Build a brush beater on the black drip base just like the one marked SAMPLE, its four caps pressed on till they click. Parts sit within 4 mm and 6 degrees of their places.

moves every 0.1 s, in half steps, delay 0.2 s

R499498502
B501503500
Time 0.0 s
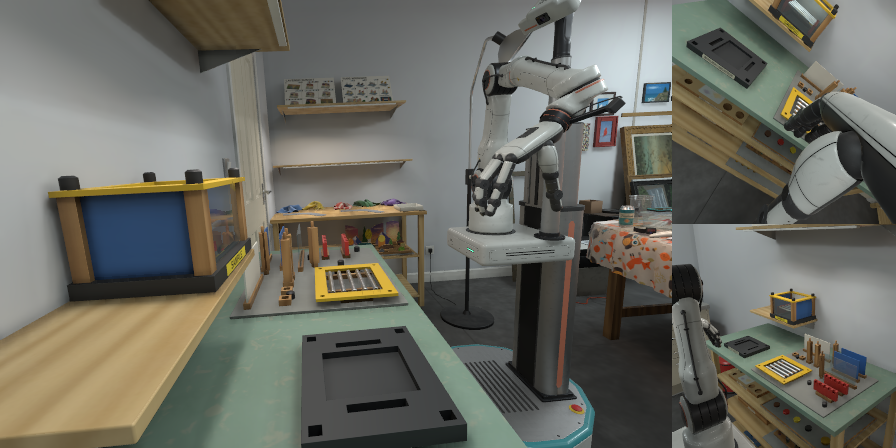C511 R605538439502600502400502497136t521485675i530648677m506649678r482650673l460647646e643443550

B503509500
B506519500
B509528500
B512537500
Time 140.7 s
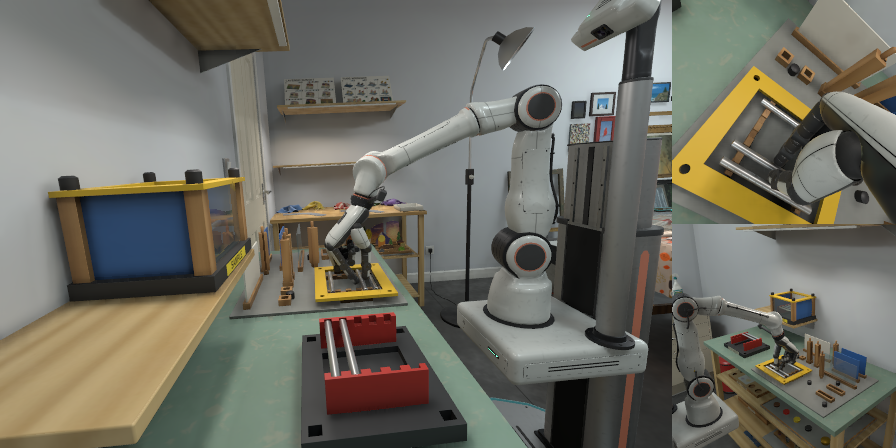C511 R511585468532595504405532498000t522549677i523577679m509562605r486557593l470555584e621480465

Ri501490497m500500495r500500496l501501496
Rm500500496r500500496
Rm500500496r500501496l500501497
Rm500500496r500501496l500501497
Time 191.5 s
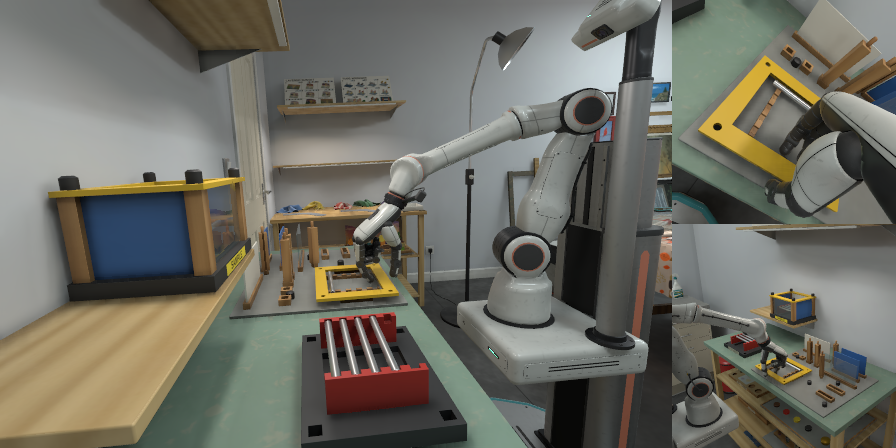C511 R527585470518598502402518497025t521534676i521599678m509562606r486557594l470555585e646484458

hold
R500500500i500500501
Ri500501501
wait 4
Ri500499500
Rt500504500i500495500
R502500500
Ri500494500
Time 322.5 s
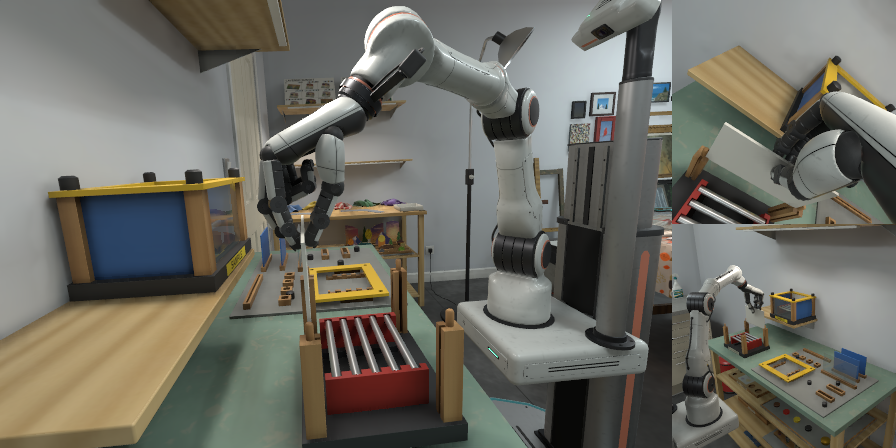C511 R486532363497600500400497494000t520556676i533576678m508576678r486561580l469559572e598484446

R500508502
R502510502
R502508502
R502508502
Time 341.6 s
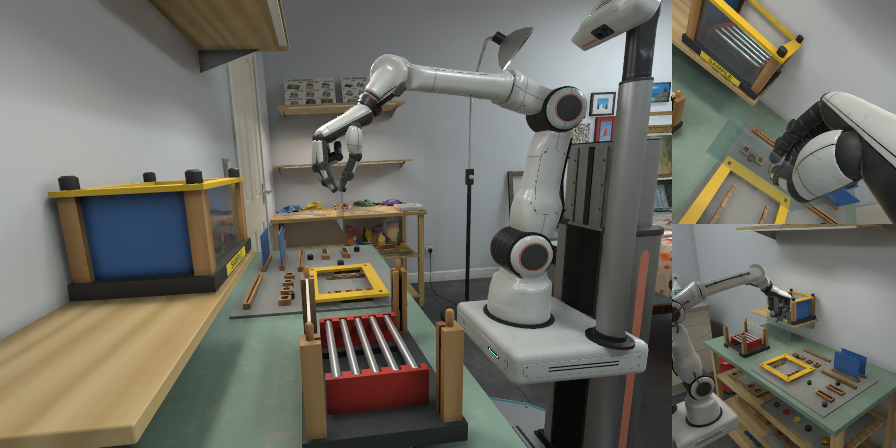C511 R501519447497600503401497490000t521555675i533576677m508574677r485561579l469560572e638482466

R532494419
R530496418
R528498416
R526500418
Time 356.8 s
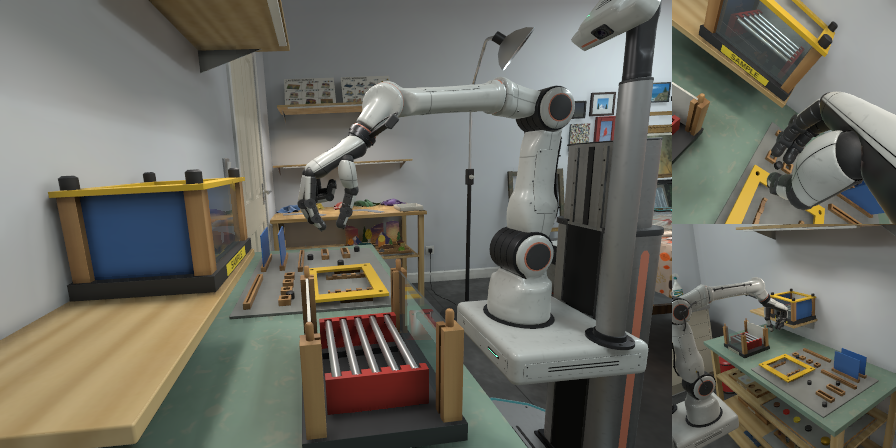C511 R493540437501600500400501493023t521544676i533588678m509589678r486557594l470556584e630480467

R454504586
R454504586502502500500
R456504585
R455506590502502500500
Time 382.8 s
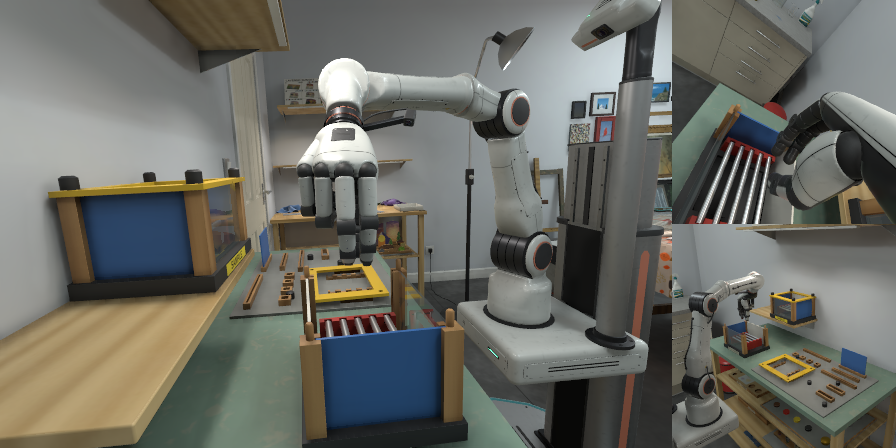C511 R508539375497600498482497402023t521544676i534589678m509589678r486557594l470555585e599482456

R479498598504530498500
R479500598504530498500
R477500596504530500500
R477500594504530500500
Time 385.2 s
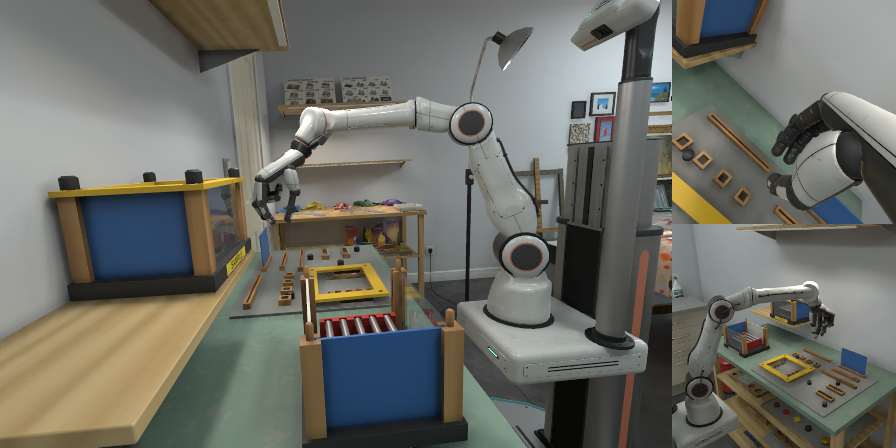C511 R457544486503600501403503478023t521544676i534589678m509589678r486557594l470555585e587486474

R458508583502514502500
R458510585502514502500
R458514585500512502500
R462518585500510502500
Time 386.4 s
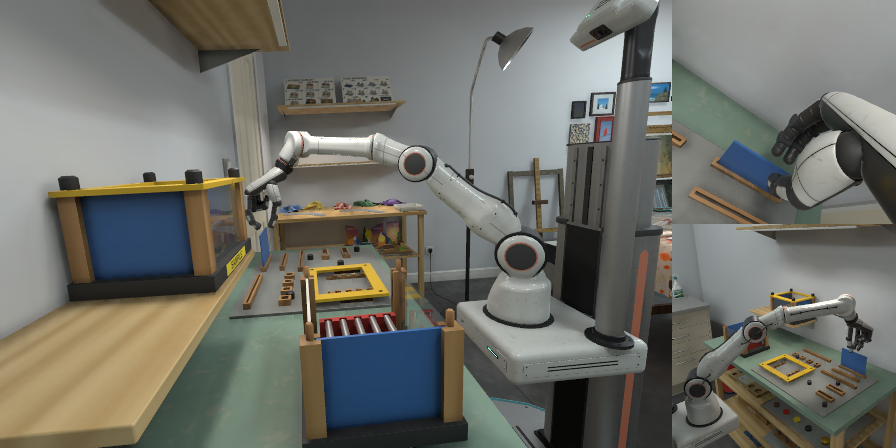C511 R436555529503600501400503497023t521544676i534589678m509589678r486557594l470555585e560509495

hold
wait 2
R504498496
R504498494
hold
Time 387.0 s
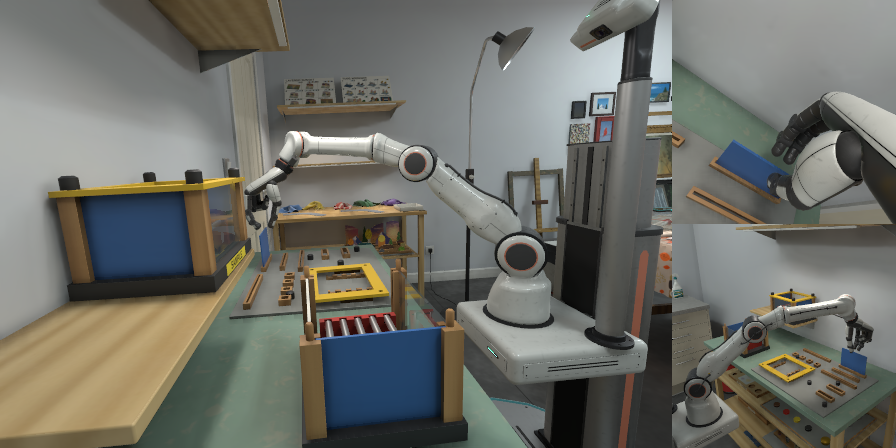C511 R436555529502600502400502497023t521544676i534589678m509589678r486557594l470555585e560508495

hold
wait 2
R502500500
R500504500
R500508500498500500500
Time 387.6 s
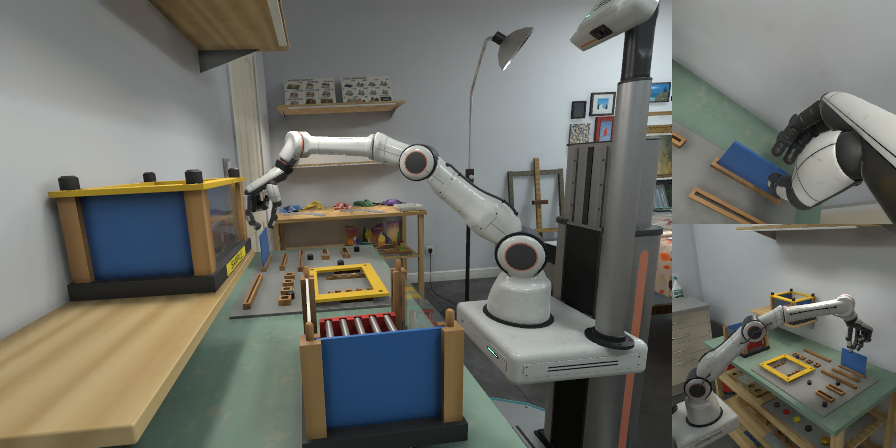C511 R436555529502600502400502497023t521544676i534589678m509589678r486557594l470555585e561508494

R500510500
R500508500
R502508498
R502508498
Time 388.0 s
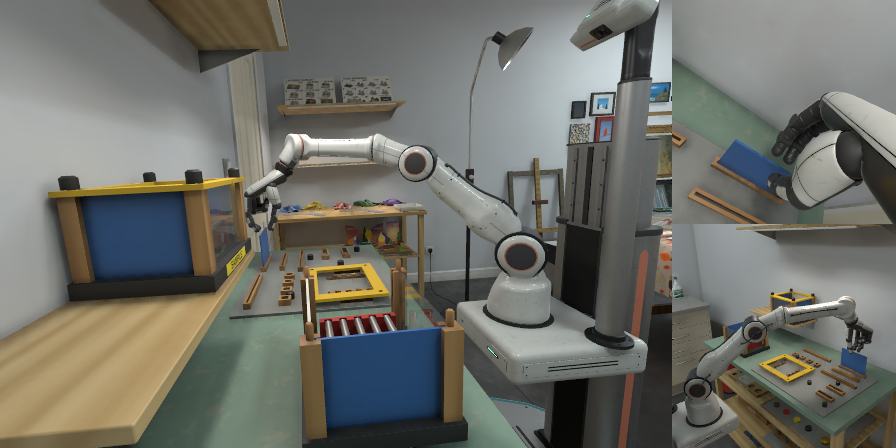C511 R436558529503600501400503497023t521544676i534589678m509589678r486557594l470555585e560509495

R502508500
R502510500
R502510500
R502508498
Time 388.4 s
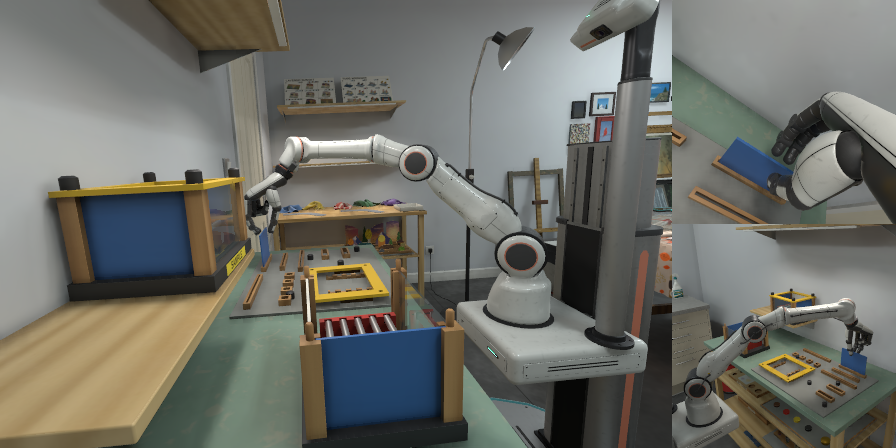C511 R436560529503600501400503497023t521544676i534589678m509589678r486557594l470555585e560508495

R504508498
R502508498
R502508500
R502508498
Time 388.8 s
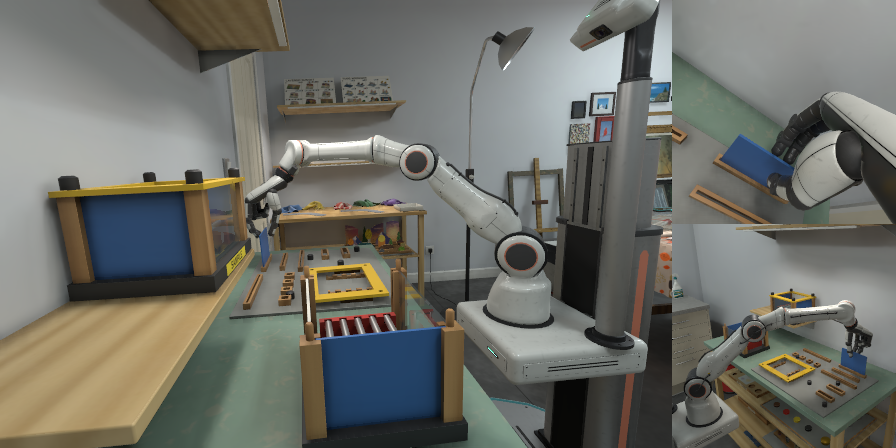C511 R436562529503600501400503497023t521544676i534589678m509589678r486557594l470555585e561508494

R502506498
hold
R502498500
hold
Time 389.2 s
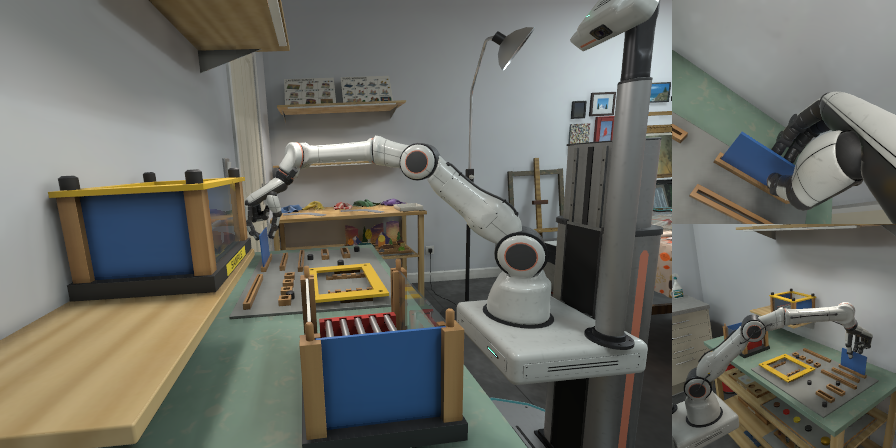C511 R436564529502600501400502497023t521544676i534589678m509589678r486557594l470555585e561507494

hold
Rt500499500i500501500
Rt500504500i500497500m500496500
hold
Ri500497500m500495500
Rt500503500i500497500m500495500
Rt500503500i500497500m500495500
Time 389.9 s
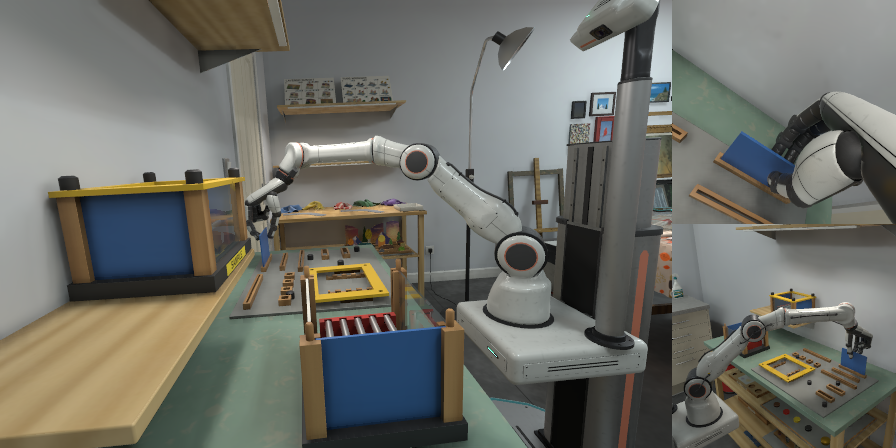C511 R436564529502600501400502497017t521547676i534586678m509585678r486557594l470555585e561507494

Rt500503500i500496500m500495500
Rt500503500i500496500m500495500
Rt500503500i500496500m500495500
Rt500503500i500496500m500495500
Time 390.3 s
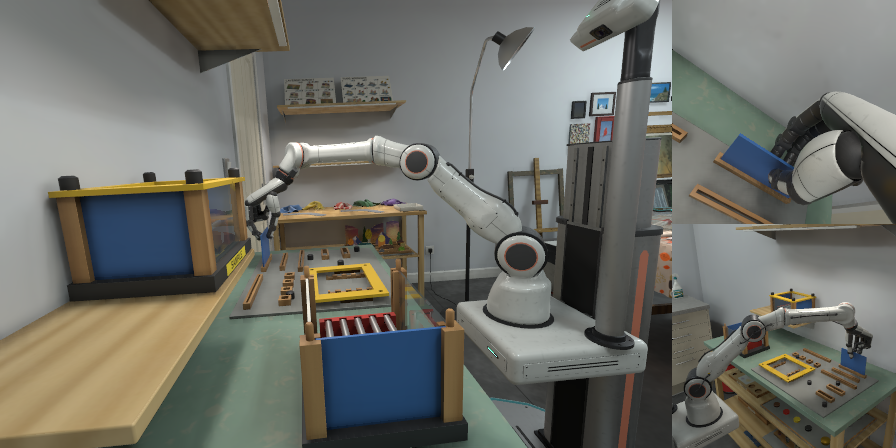C511 R436564529502600501400502497007t522551676i534581678m509578678r486557594l470555585e561507494

Rt500504500i500496500
Rt500499500i500496500m500500499
Ri500496500m500501499
Rt500507498i499499499m500495498r500500499
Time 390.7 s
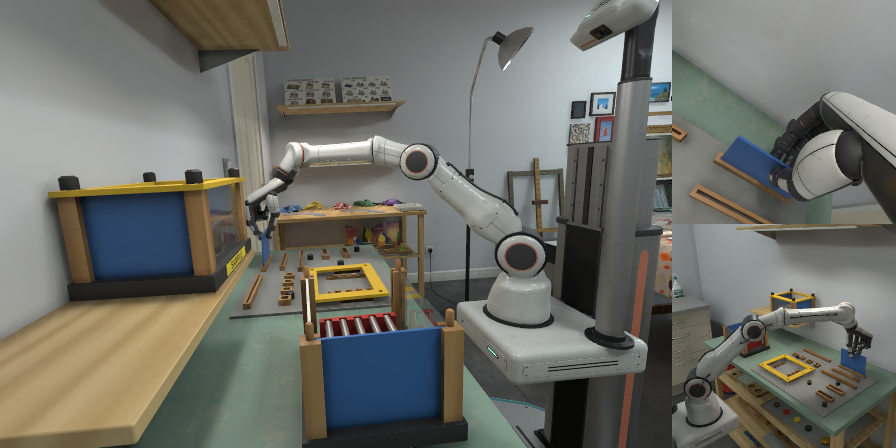C511 R436564529502600501400502497002t521552677i534576678m509575678r486557594l470555585e561507494

Rt501518495i498495498m500491497r500500496l501501497
Rt502526491i497491496m499487494l501501496
Rt503526490i498490495m499486493r500500496l501501496
R502496500i498489496r500500496l501501496
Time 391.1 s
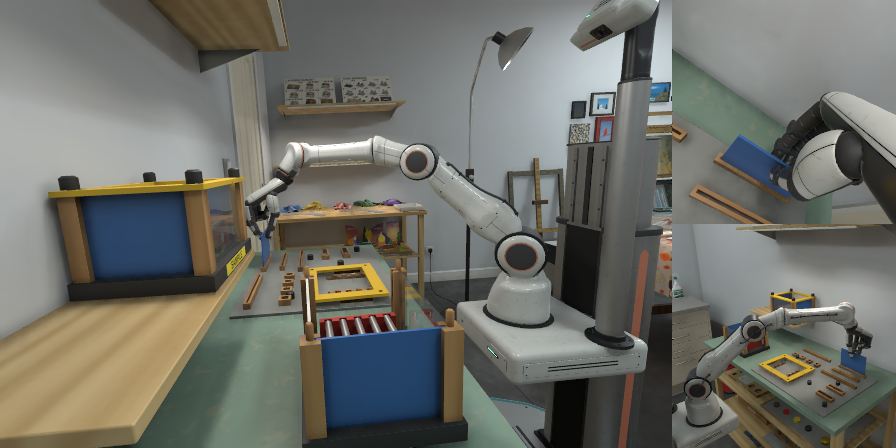C511 R436564529502600501400502497000t521554676i533575677m509575678r486557591l470556583e561507494

R502492500i498490496m498486493r500500496
R502488498r500501496l500501497
R502486498r500501496l500500497
R504484498r500501496l500501497
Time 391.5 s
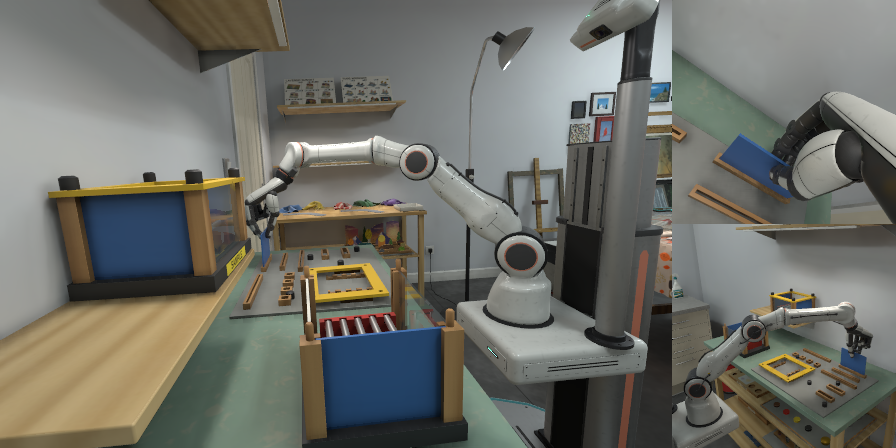C511 R435563529502600501400502497000t522555676i533575677m509574678r486558586l470557577e561508494

R504482500
R502478500m499485493r500501497l500501497
R502478498
R502480498r499502498l500501498
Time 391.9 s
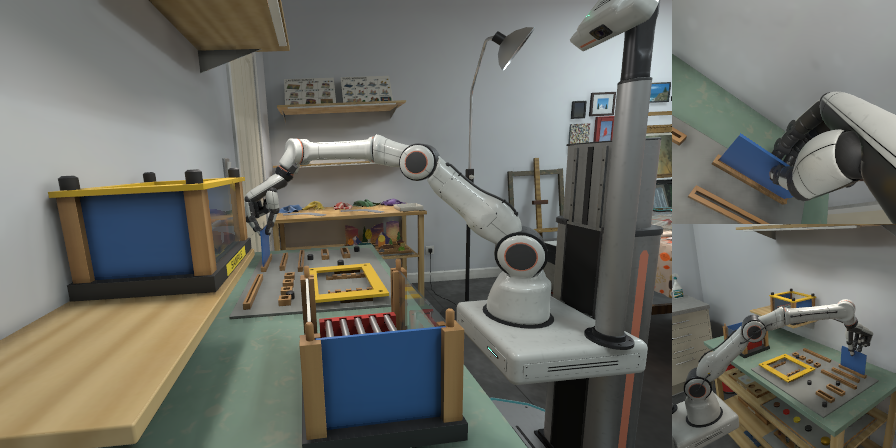C511 R436560529502600501400502497000t522555676i533575677m509574678r486559582l470558574e561508495

R502484498
hold
hold
R502494500
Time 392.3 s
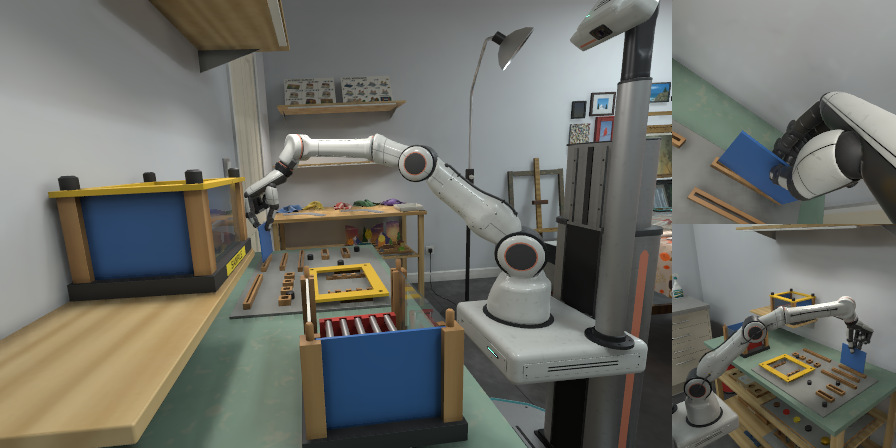C511 R436557529502600501400502497000t522555676i533575677m510573678r486560580l469559572e560509495

R504482498
R508466495t501524491m498486492r500501499
R513448487
R516436479
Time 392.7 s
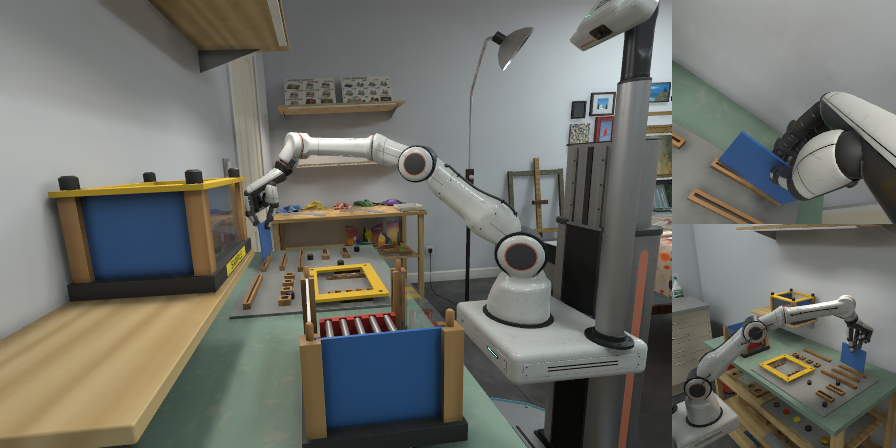C511 R436555529502600501400502497000t522555676i533575677m510573678r486560580l469559572e560509495

R525436460500494500500
R534442443500486500500
R539452431500480502500
R541460425500478502500
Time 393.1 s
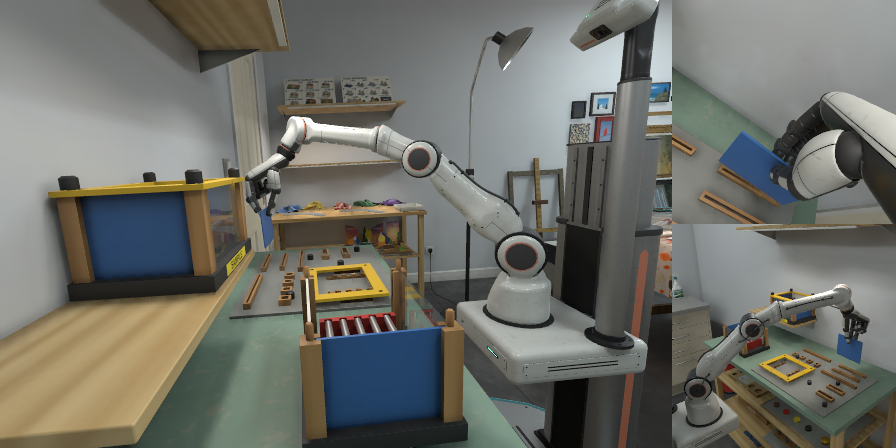C511 R441541521502600501400502492000t522555676i533575677m509573678r486561579l469559572e564503491

R538468423498476500500
R538472421498474500500
R540476423498472500500
R542478423498472500500
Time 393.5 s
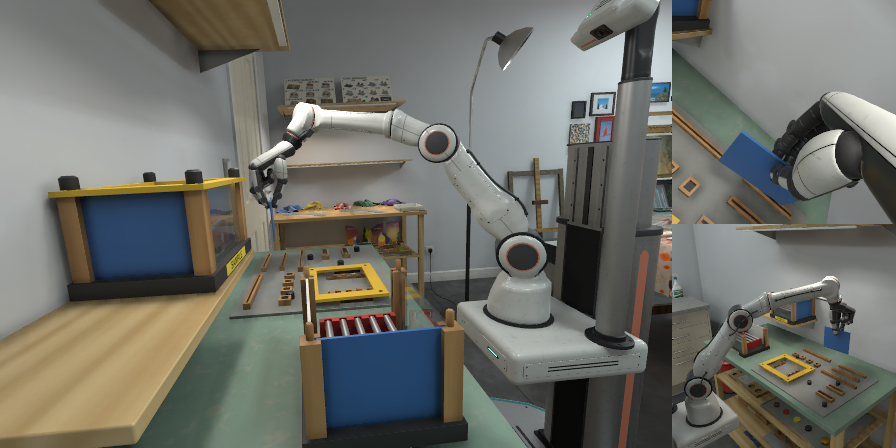C511 R450534504500600502403500475000t522555676i533575677m509573678r486561579l469559572e574494484

R540478423498472500500
R540478421498472500500
R542478423498472500500i498491496m498485492
R543478425498470500500
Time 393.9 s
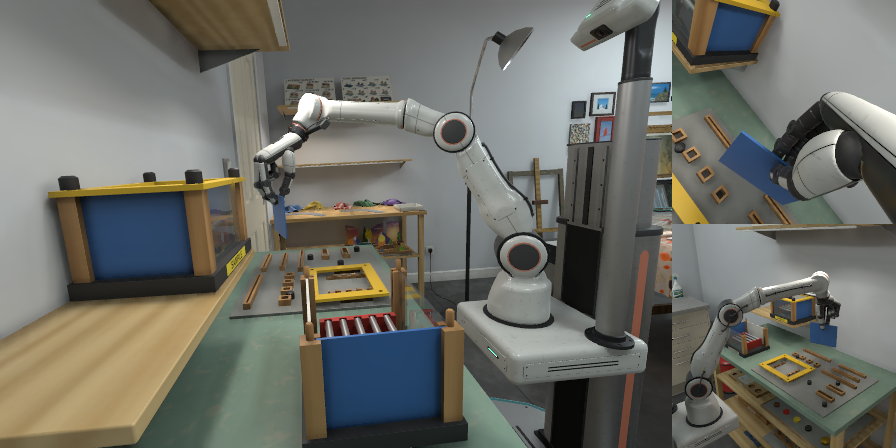C511 R459529488498600501411499455000t522555676i533575677m509573678r486561579l469559572e581489479

R543478425498468500500
R544480422498468498500
R546480422498468498500
R547482424498468498500
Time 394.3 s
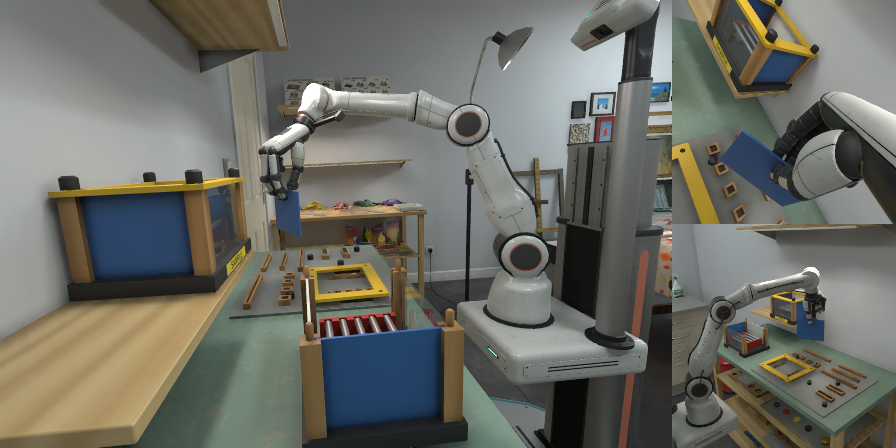C511 R469525471496600501423498436000t522555676i533576677m508573678r486561579l469559572e587486474

R547482424498468498500
R546484422498468498500
R544484422498466500500
R542486423496466500500
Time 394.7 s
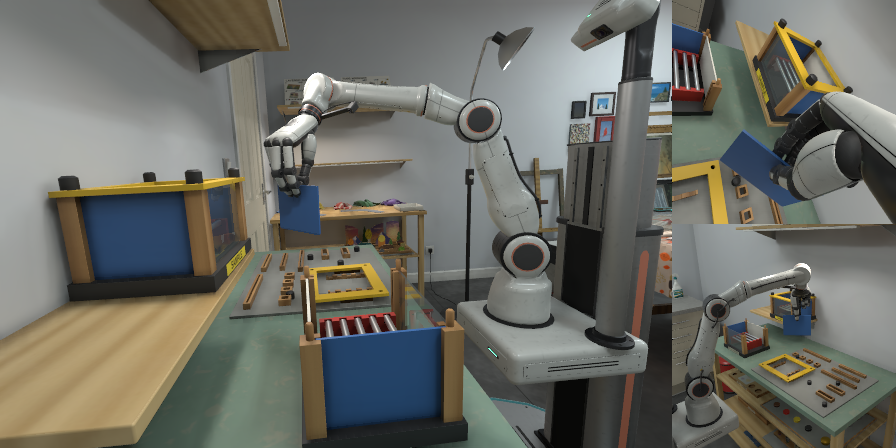C511 R480522455496600500441498419000t522555676i533576677m508573678r486561579l469559572e592484470

R544488422496466498500
R544490422498468498500
R542492421498468498500
R540494421498468498500
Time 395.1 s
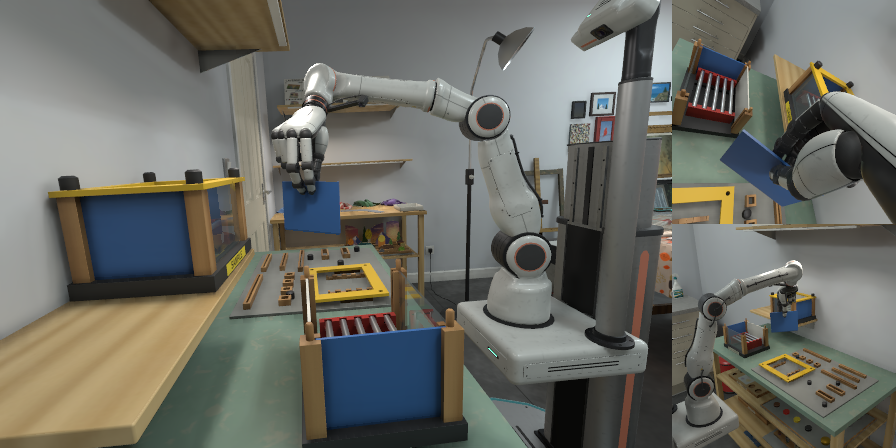C511 R488519441495600498460497408000t522555676i533576677m508573678r486561579l469559572e593483468

R536498421498468498500
R536498421498468498500
R536500421498466498500t500524491m500485491
R537502425498466500500
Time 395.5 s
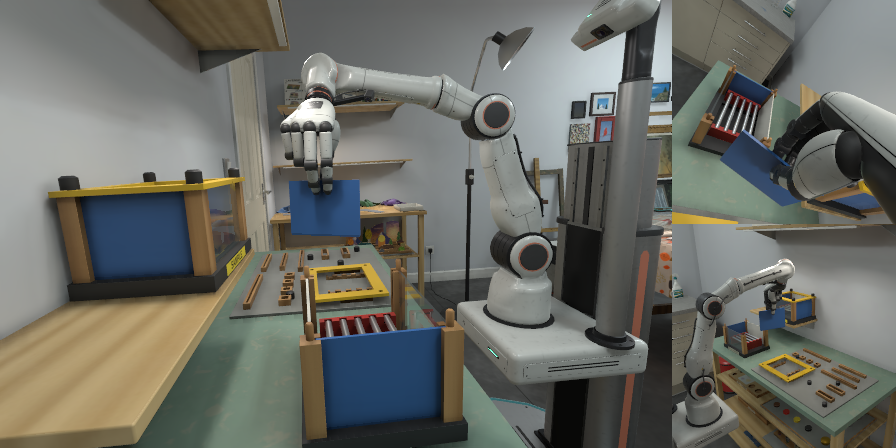C511 R498519422496600497486497401000t522555676i533576677m508573678r486561579l469559572e594483464

R532504423496470500500
R532504419496476498500
R525506426498484498500
R518506441
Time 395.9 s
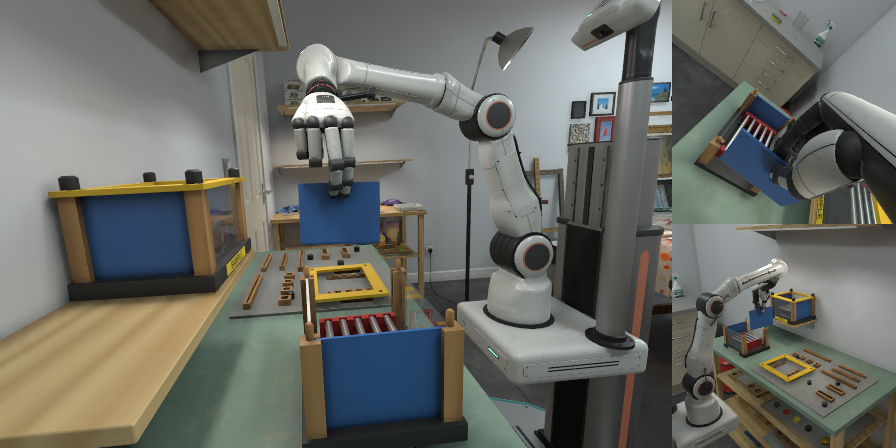C511 R505519408496600496507496400000t523555676i533576677m512572678r486561579l469559572e592484461

R513508457
R508508473
R503504488498500500500
Ri498491497m495484491
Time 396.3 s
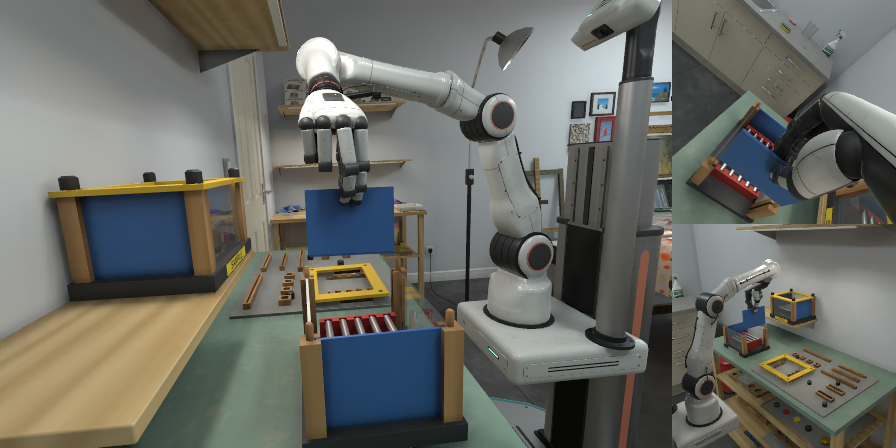C511 R509522396497600496511496401000t523555676i533576677m512572678r486561579l469559572e591484458

hold
hold
Rm501486492
hold
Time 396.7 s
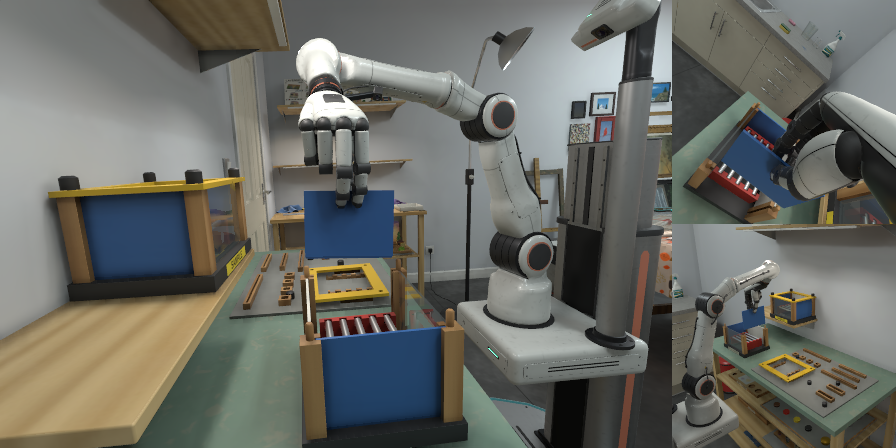C511 R509522395497600495512496401000t521555676i533576678m505572677r486561579l469559572e591484458

hold
hold
R502498504
R502498506
hold
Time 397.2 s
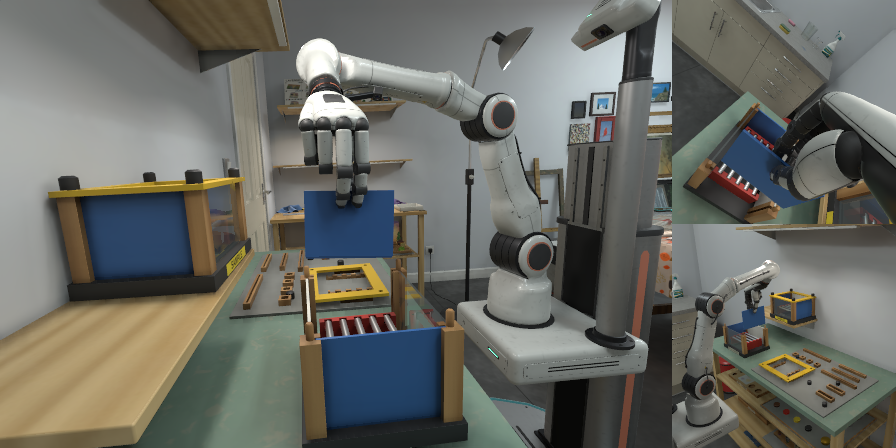C511 R509522395497600495512495401000t521555676i533576678m506572678r486561579l469559572e591484458

hold
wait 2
R502498502500496498500
R504498502502494496500t499523491
R502500502502494496500
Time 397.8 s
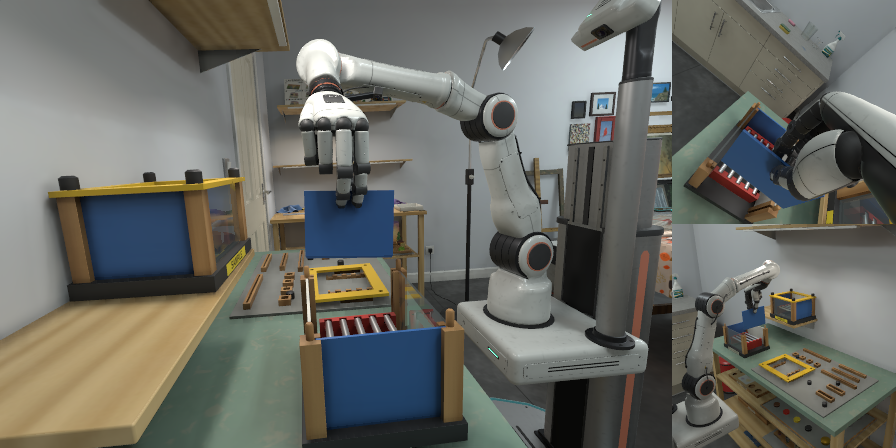C511 R509522395497600495512495401000t521555676i533576678m506572678r486561579l469559572e592484458

hold
R504502502502496498500
R504502502
R502506502
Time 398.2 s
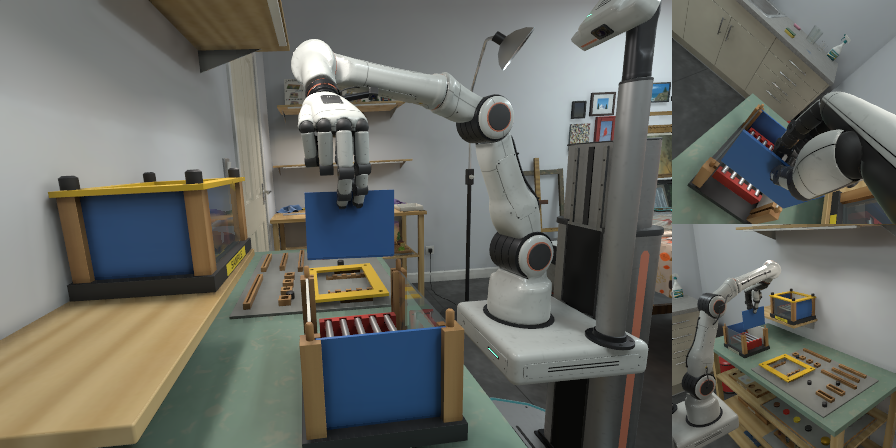C511 R509522396500600496515496401000t521555676i533576678m506572678r486561579l469559572e589485457

R502508504
R502508504
R502506504
R502506502
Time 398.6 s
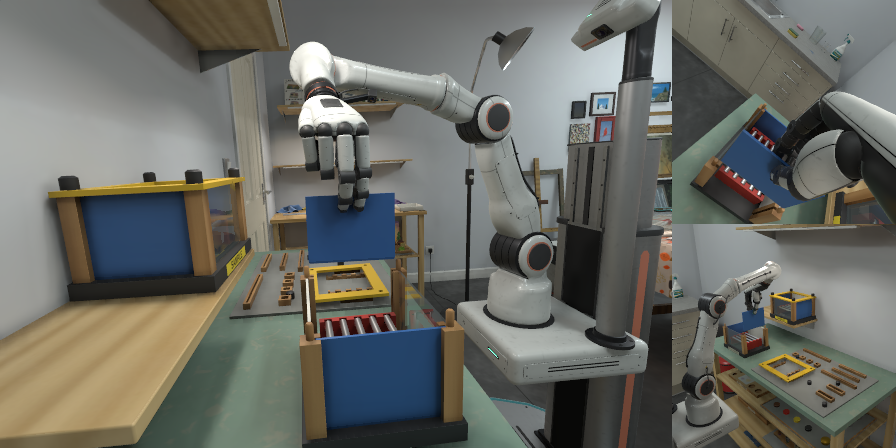C511 R509524396500600497517497401000t521555676i533576678m506572678r486561579l469559572e588485457

R502506502
R502508502
R502508502
R502508502
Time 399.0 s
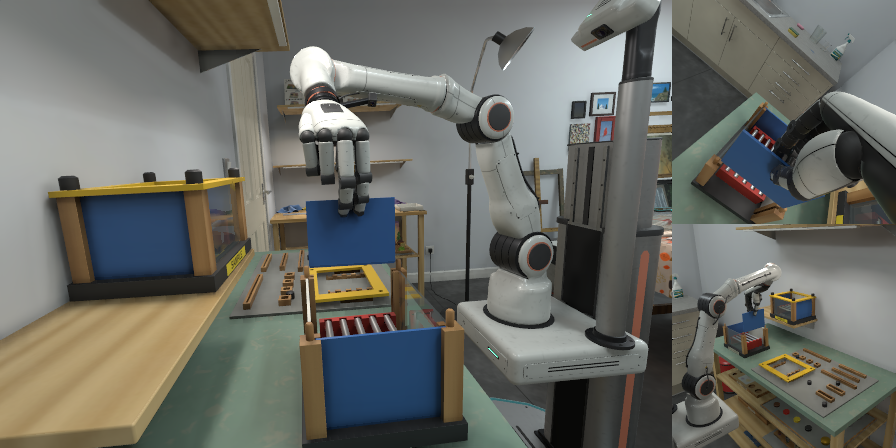C511 R509526396500600497517497401000t521555676i533576678m506572678r486561579l469559572e589485457

R502506502
hold
hold
hold
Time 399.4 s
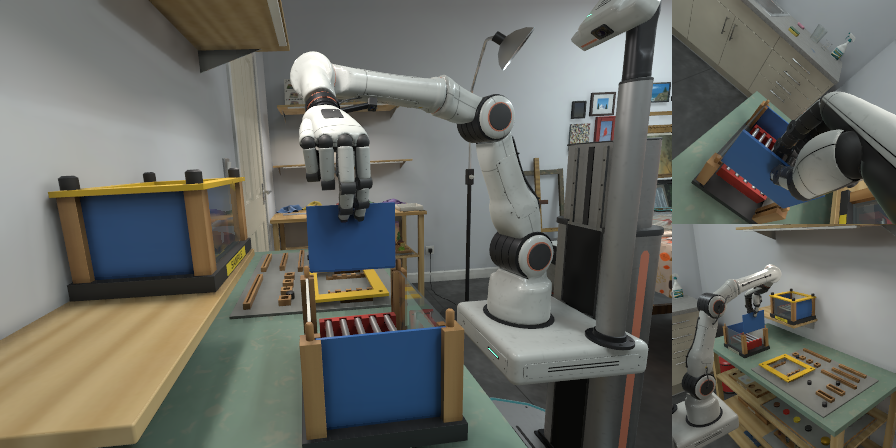C511 R509528396500600497517497401000t521555676i533576678m506572678r486561579l469559572e589485457

hold
R502500504500498498500t498523491m501486491
R502500504500496498500
R500502504
R502500502500498500500
R502498502500498500500
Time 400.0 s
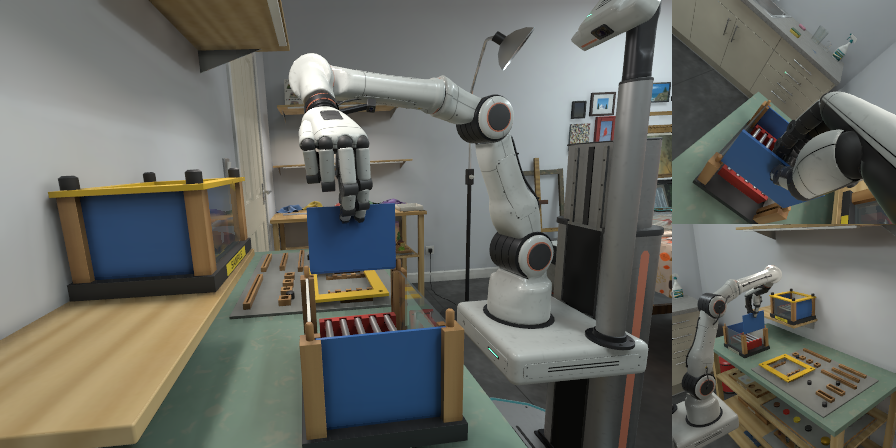C511 R509529396501600496518496402000t521555676i533576678m509572677r486561579l469559572e588485457

hold
hold
hold
hold
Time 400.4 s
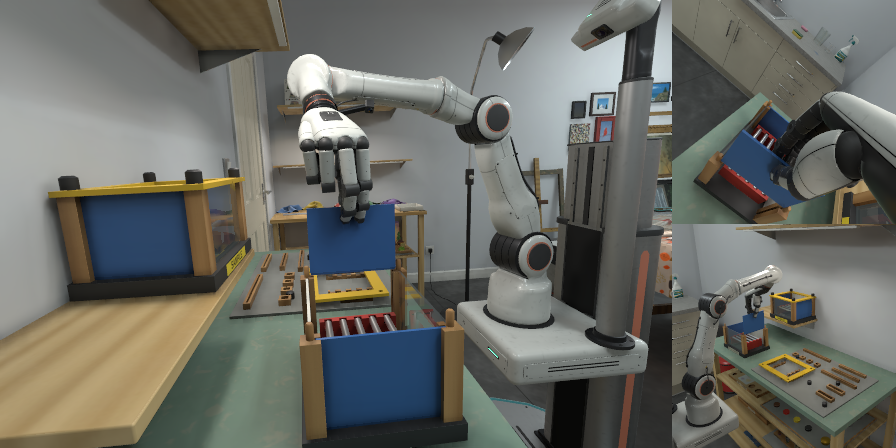C511 R509529396502600497519496402000t521555676i533576678m509572677r486561579l469559572e588485457

R502498504500502500500
hold
R502498504
R502500502
hold
R502500502
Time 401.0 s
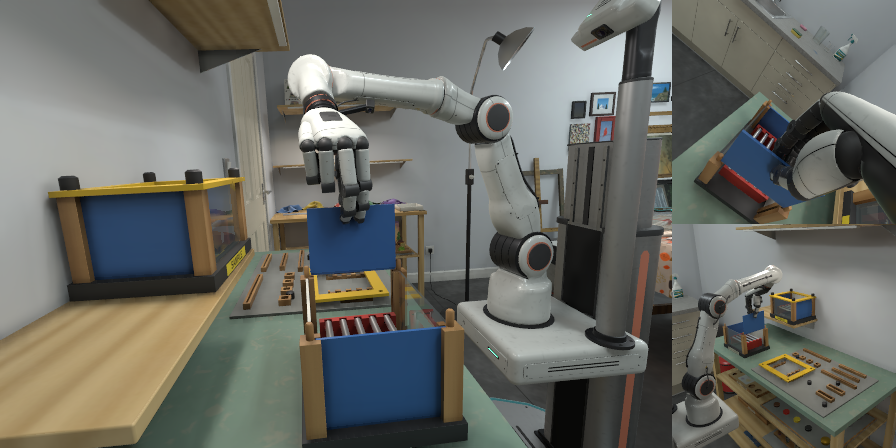C511 R509529397502600497518496402000t521555676i533576678m509572677r486561579l469559572e588485457

R502500502
R502502502
R502502502
R502504502
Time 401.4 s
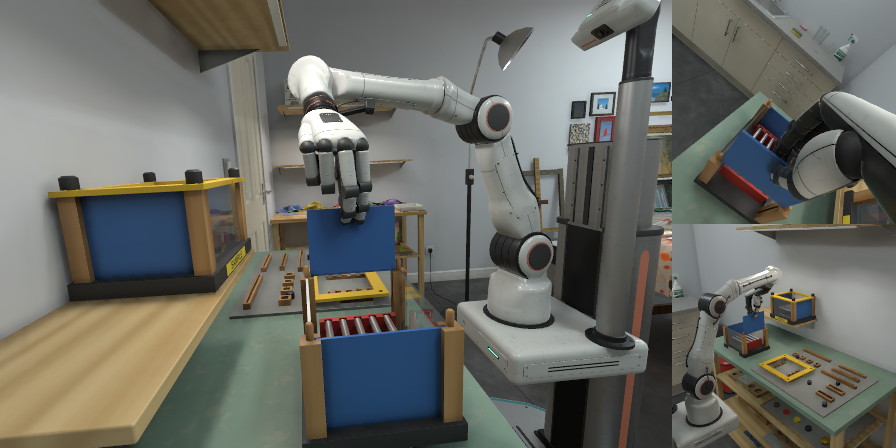C511 R509530396502600497518496402000t521555676i533576678m509572677r486561579l469559572e588485457

R502504502
R502504502
R502506504
R502508502
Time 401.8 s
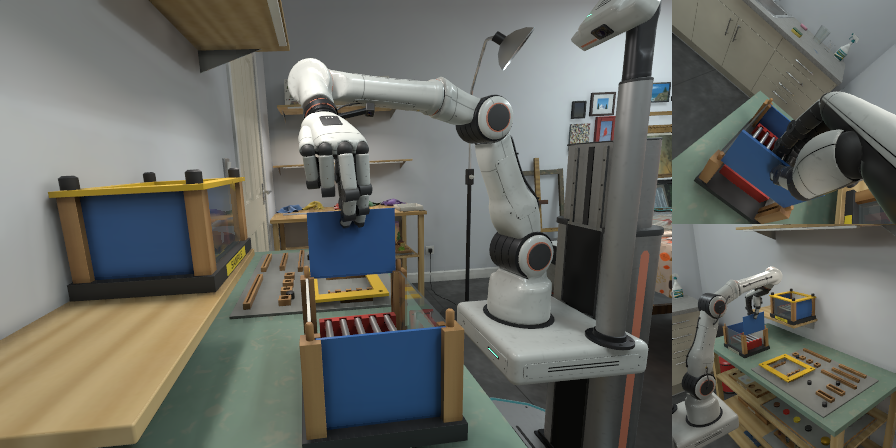C511 R509531396502600497518496402000t521555676i533576678m509572677r486561579l469559572e589485457

R502508502
R504508502
R504508502
R502508502
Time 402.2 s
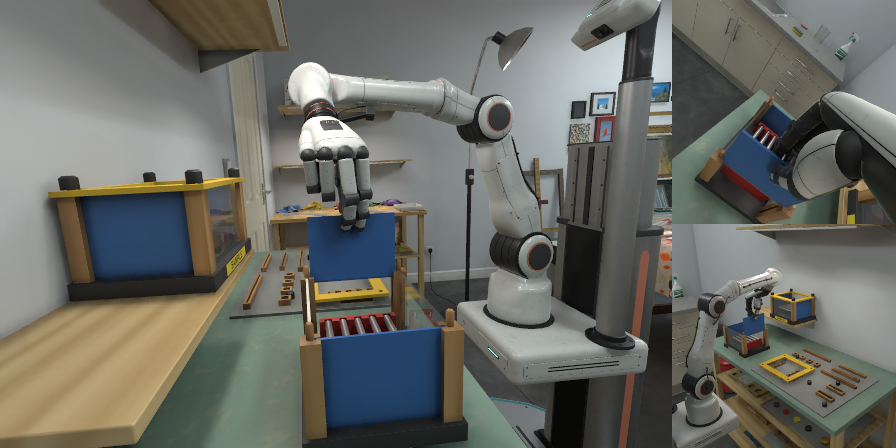C511 R509533396502600497518497402000t521555676i533576678m509572677r486561579l469559572e589485457

R500510502
R502510504
R502508504
R502508502
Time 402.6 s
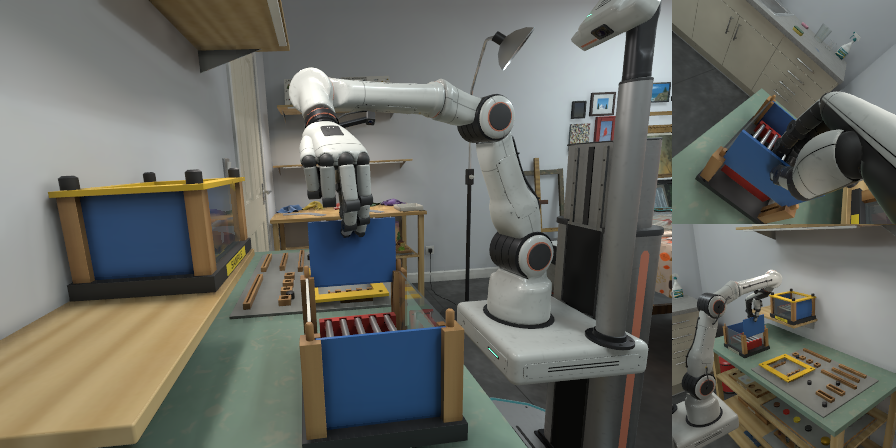C511 R509535396502600497518496402000t521555676i533576678m509572677r486561579l469559572e589485457

R502510502
R502510502
R502508502
R502508502
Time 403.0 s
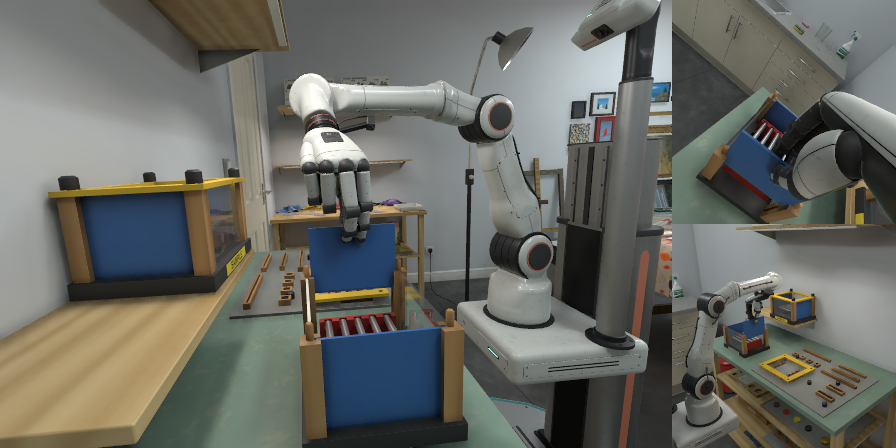C511 R509538397502600497518497402000t521555676i533576678m509572677r486561579l469559572e590485457

R502508502
R502508502
R502510502
R502510502
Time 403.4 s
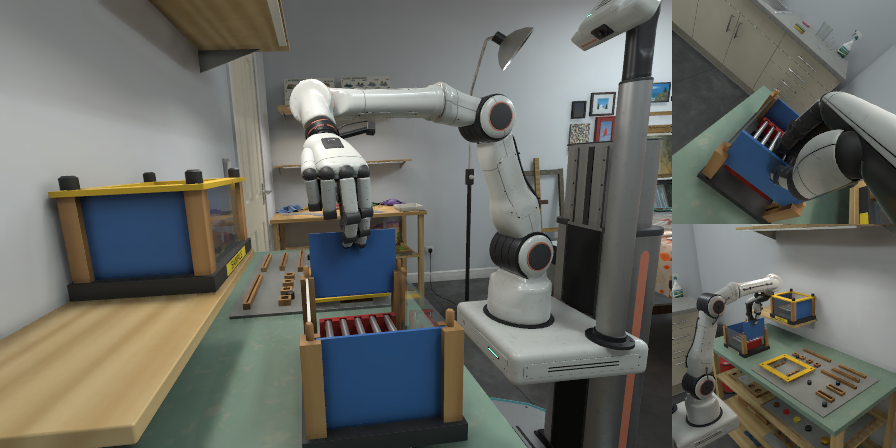C511 R509540396502600497518496402000t521555676i533576678m509572677r486561579l469559572e590485457

R502508502
R502508502
R502508502
R502508502
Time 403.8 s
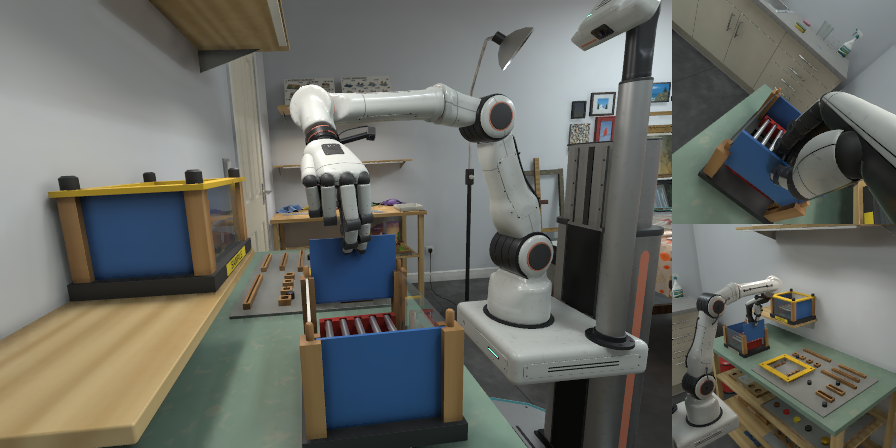C511 R509543396502600497518496402000t521555676i533576678m509572677r486561579l469559572e590485458

R502508502
R502510502
R502510502
R502508502
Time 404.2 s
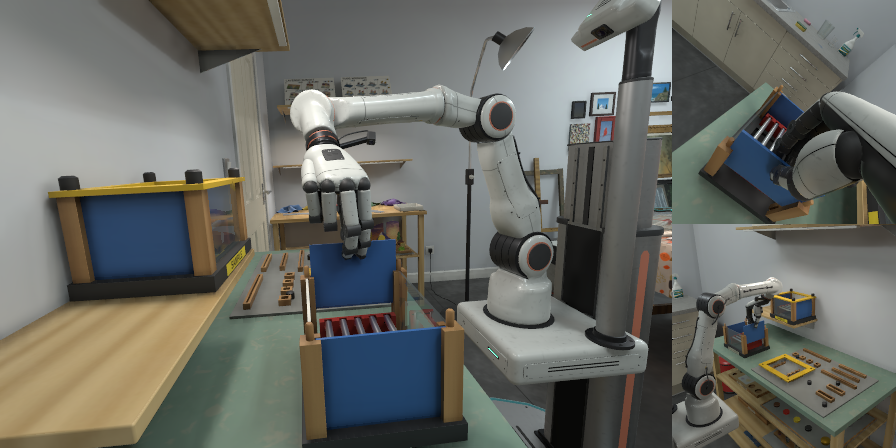C511 R509546396502600497518496402000t521555676i533576678m509572677r486561579l469559572e590484458

R502508502
R502508504
R502508504
R500508502
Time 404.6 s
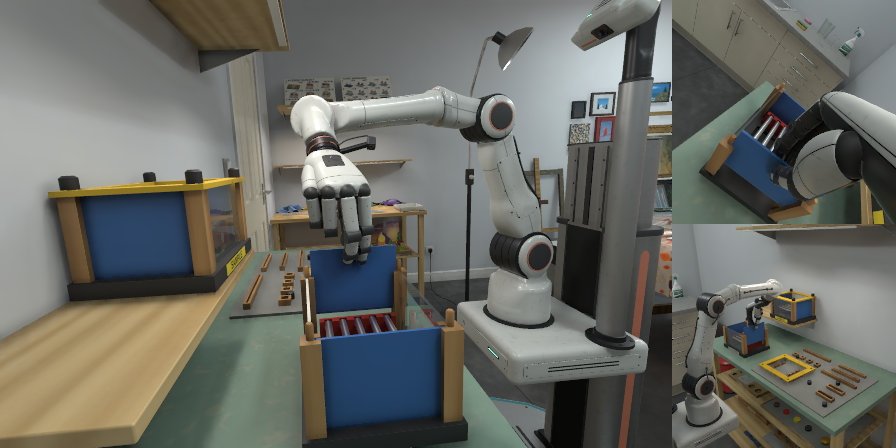C511 R509548396502600497518496402000t521555676i533576678m509572677r486561579l469559572e590484458

R502510502
R502510502
R502508502
R502508502
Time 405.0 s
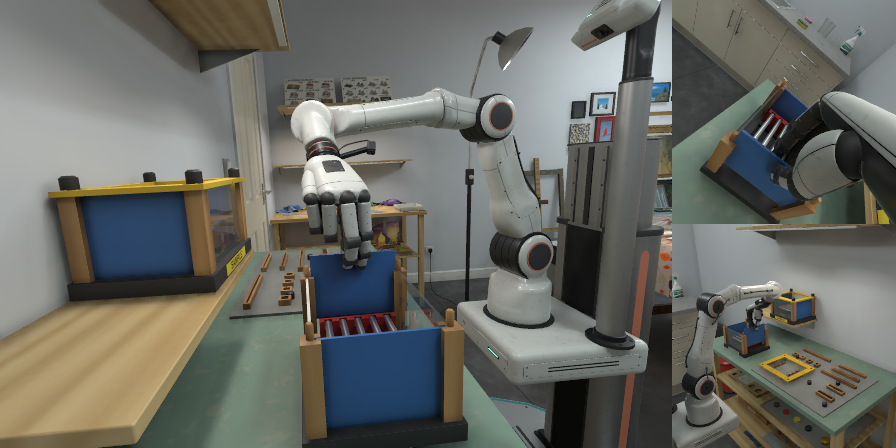C511 R509550397502600497518497402000t521555676i533576678m509572677r486561579l469559572e590484458

R502510502
R502508502
R502508502
R502510502
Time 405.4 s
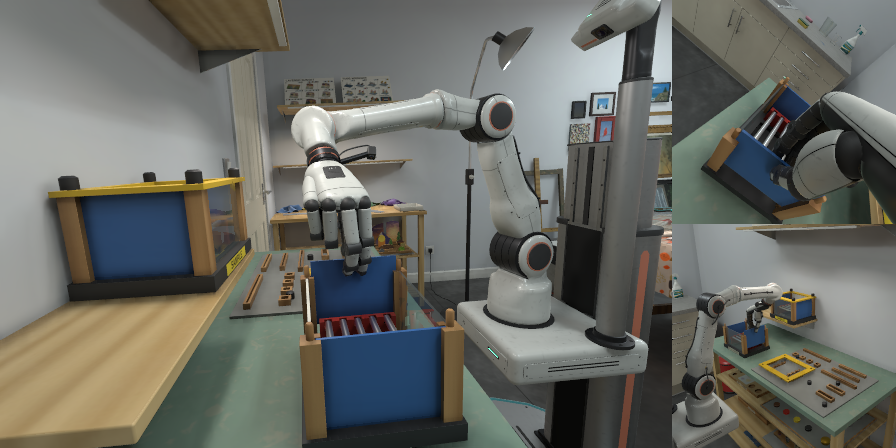C511 R509553396502600497518496402000t521555676i533576678m509572677r486561579l469559572e590485458

R502510502
R502508502
R502508502
R502510502
